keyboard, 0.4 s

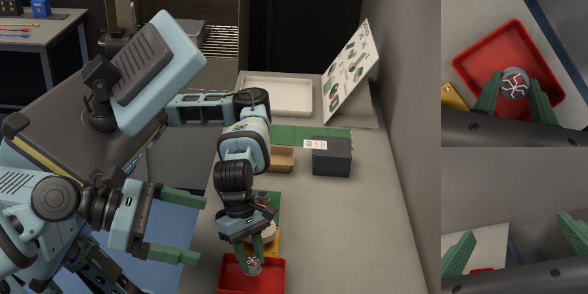R -42 517 606, 97 26 -3, -5 6 -100, 110. L 65 826 853, 20 93 -29, -81 -1 -58, 35. Camera 896, 0 52 85, 100 1 0

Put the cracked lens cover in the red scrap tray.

L> d1 f16 x7
